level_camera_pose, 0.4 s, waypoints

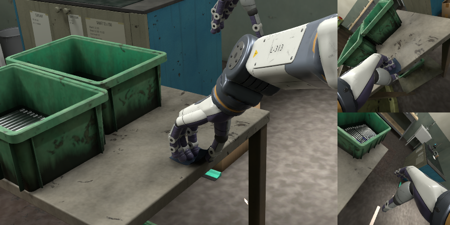R 133 310 1057, 0 100 0, -79 0 62, 96, tips 15 -12 123, 21 106 124, 4 106 125, -13 107 122, -28 104 102. L 37 429 714, -3 100 0, 73 2 -68, 18, tips 19 -46 122, 21 -79 125, 4 -79 125, -13 -81 121, -28 -83 109. Camera 1223, -3 43 90, 100 7 0
R533577514500600500421500562096t500500500i500500500m500500500r500500500l500500500 L509607428497600500573502432018t500500500i500500500m500500500r500500500l500500500

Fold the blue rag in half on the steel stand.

R533578514500600500421500562096 L507606430520596479570471435018i500499500
